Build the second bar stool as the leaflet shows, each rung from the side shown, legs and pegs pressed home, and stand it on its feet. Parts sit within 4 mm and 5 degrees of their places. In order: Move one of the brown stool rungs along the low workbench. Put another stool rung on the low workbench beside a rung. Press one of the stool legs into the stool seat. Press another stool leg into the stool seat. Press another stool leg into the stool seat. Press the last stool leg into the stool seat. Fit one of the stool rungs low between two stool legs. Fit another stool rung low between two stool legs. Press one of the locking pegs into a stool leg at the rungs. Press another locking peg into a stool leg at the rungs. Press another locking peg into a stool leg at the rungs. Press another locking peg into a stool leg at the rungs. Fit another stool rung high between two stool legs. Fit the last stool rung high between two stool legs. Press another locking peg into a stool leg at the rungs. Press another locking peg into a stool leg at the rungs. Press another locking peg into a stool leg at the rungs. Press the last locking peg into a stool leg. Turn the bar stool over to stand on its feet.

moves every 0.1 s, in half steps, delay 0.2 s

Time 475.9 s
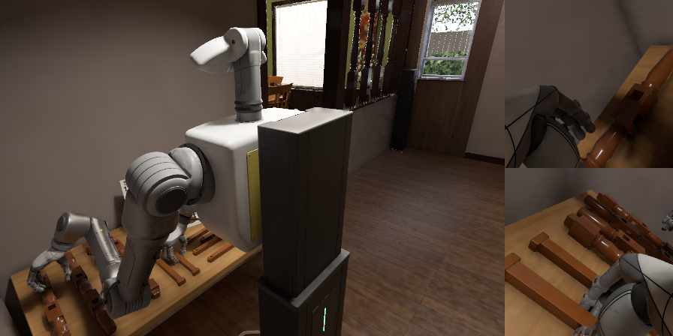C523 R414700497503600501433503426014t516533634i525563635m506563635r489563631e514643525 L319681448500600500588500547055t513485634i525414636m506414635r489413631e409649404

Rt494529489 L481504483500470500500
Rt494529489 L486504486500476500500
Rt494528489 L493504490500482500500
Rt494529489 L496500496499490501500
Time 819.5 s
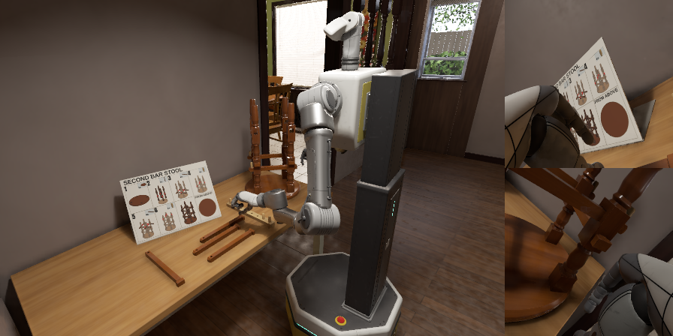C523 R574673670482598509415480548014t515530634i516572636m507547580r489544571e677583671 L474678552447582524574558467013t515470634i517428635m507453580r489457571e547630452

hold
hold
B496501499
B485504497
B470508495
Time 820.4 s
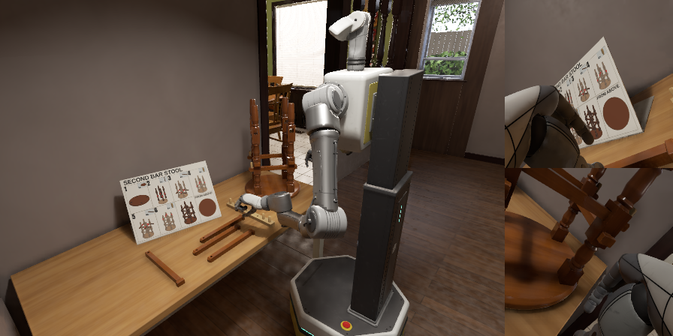C523 R585673659483598510415480550014t515530634i516572636m507547580r489544571e690583656 L482678542448582524574558465013t515470634i517428635m507453580r489457571e555629438

L497502503 B449513491
B460510493
B472507495
hold
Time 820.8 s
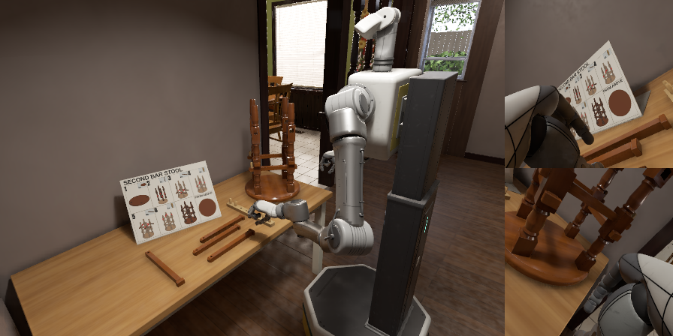C523 R602673640483598511417479552014t515530634i516572636m507547580r489544571e705583636 L496678527448581526573558464013t515470634i517428635m507453580r489457571e565630422

B497505499
B501510500
B501518500
B501526500
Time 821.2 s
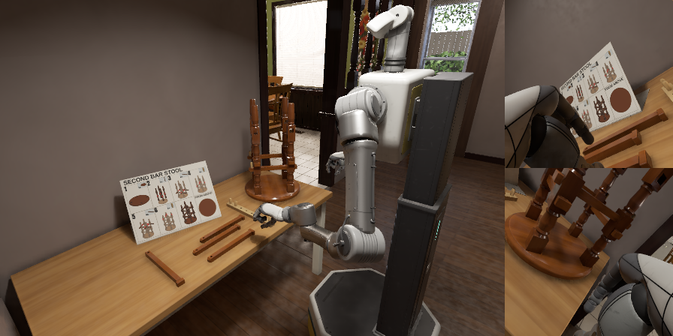C523 R604674636483598511417480552014t515530634i516572636m507547580r489544571e707583631 L498678523448582526572558463013t515470634i517428635m507453580r489457571e565630419

B500534499
B500541499
B501547499
B501553499
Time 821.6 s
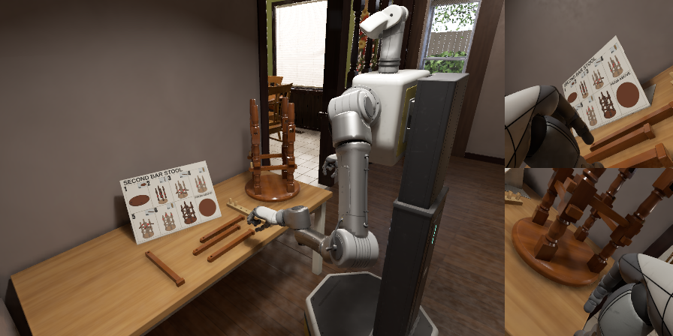C523 R597673627483598511417480552014t515530634i516572636m507547580r489544571e698583621 L491678515448582526573558463013t515470634i517428635m507453580r489457571e556630409

B501558498
B501563498
B502567499
B501571499
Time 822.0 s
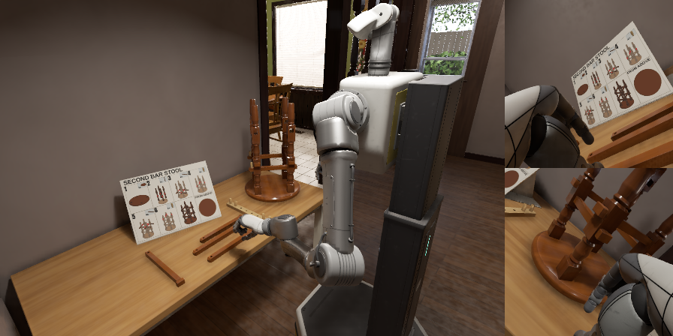C523 R580673608483598511418480553014t515530634i516572636m507547580r489544571e682583604 L473678497448582526572558462013t515470634i517428635m507453580r489457571e540630392

B501573498
B501574498
B502575498
R501498499 B501576498
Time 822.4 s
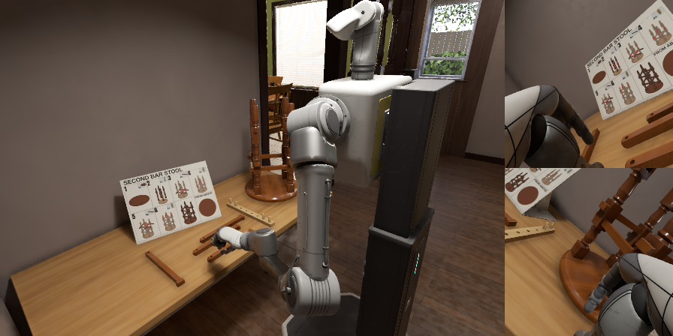C523 R562673589483598511418480553014t515530634i516572636m507547580r489544571e662583582 L455678478449582527572558462013t515470634i517428635m507453580r489457571e519630371

B501575498
B501573499
B501570499
B501567498
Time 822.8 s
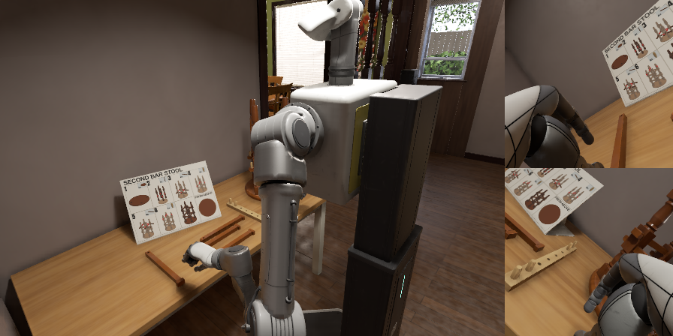C523 R542673567483598511418480554014t515530634i516572636m507547580r489544571e642583559 L433678456449582527572558462013t515470634i517428635m507453580r489457571e497630348

B501563498
B501558499
B501552499
B501547499
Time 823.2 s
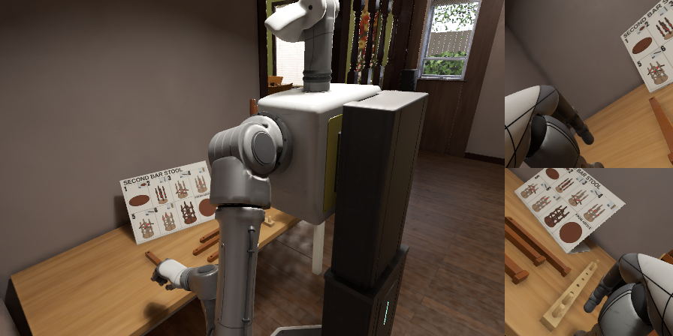C523 R523673547483598511418480554014t515530634i516572636m507547580r489544571e624583539 L415678437449582527572558461013t515470634i517428635m507453580r489457571e478630330

B501540499
B501533499
B500525499
B500518500
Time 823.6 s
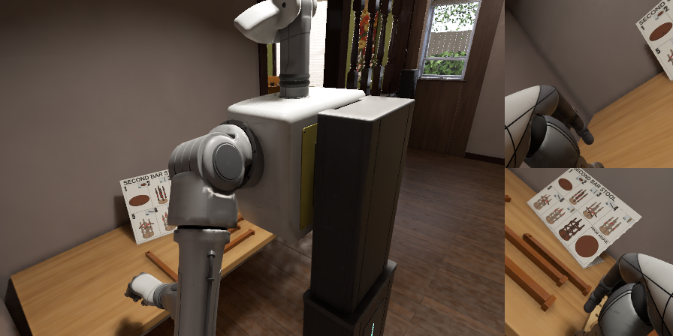C523 R510673533483598511418480554014t515530634i516572636m507547580r489544571e612583527 L400678423449582528572558461013t515470634i517428635m507453580r489457571e466630317

B500510500
hold
hold
hold
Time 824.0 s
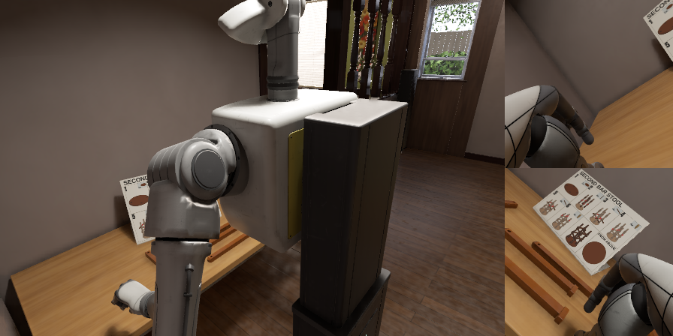C523 R506673529483598511419480554014t515530634i516572636m507547580r489544571e609583523 L397678419449582528572558461013t515470634i517428635m507453580r489457571e462630314

hold
hold
E499500
E484494
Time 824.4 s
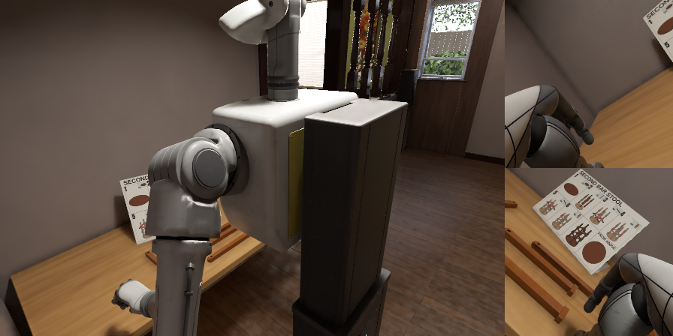C523 R507673530483598511419480554014t515530634i516572636m507547580r489544571e609583523 L397678419449582527572558461013t515470634i517428635m507453580r489457571e462630314

E456484
E423472
E400464
E396462
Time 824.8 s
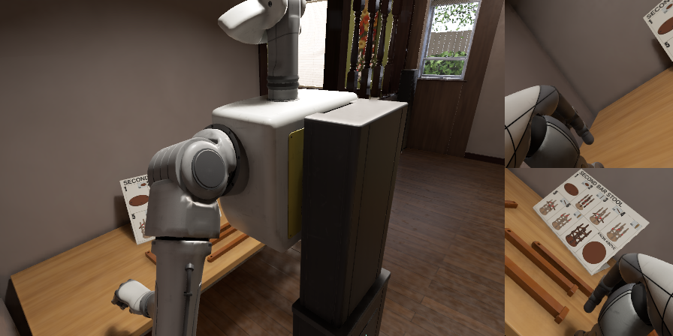C523 R507673530483598511419480554014t515530634i516572636m507547580r489544571e609583523 L397678420449582527572558461013t515470634i517428635m507453580r489457571e463630314

E414469
hold
hold
hold
